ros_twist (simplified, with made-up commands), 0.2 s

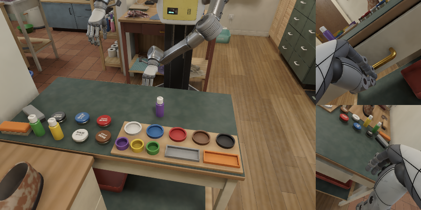R 515 -386 973, 0 0 -100, 98 -18 0, 72, tips 11 7 134, 25 95 136, 7 95 135, -11 96 132. L 581 -144 715, 38 -5 -93, -93 0 -38, 0, tips 18 -47 134, 26 -56 136, 6 -51 133, -11 -55 131. Base. Camera 1506 62 1376, -77 -11 -63, -15 99 0

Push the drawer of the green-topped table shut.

right_twist: {linear: {x: 0.000, y: 0.000, z: 0.000}, angular: {x: 0.00, y: 0.00, z: 0.00}}
right_gripper: {position: 0.072}
right_thumb: {thumb_x: 0.000, thumb_y: 0.000, thumb_z: 0.000}
right_index: {index_x: 0.000, index_y: 0.000, index_z: 0.000}
right_middle: {middle_x: 0.000, middle_y: 0.000, middle_z: 0.000}
right_ring: {ring_x: 0.000, ring_y: 0.000, ring_z: 0.000}
left_twist: {linear: {x: 0.025, y: -0.002, z: 0.000}, angular: {x: 0.00, y: 0.00, z: 0.00}}
left_gripper: {position: 0.000}
left_thumb: {thumb_x: 0.000, thumb_y: 0.000, thumb_z: 0.000}
left_index: {index_x: 0.000, index_y: 0.000, index_z: 0.000}
left_middle: {middle_x: 0.000, middle_y: 0.000, middle_z: 0.000}
left_ring: {ring_x: 0.000, ring_y: 0.000, ring_z: 0.000}
cmd_vel: {linear: {x: 0.000, y: 0.000}, angular: {z: 0.00}}
